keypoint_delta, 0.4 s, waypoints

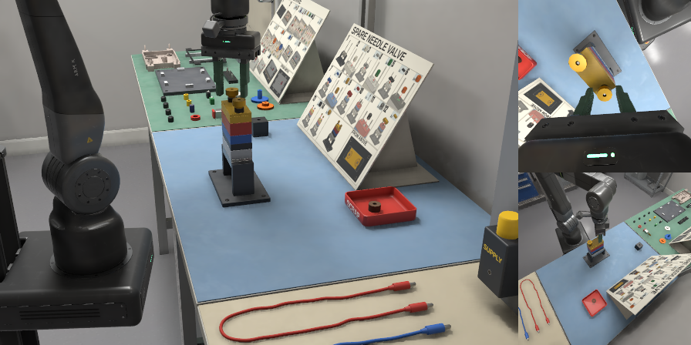R -61 391 1279, -1 100 0, -95 -1 30, 41. Base. Camera 598, -1 41 91, 100 1 0

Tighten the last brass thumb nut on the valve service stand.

R500500501496500502505500499 B500500500
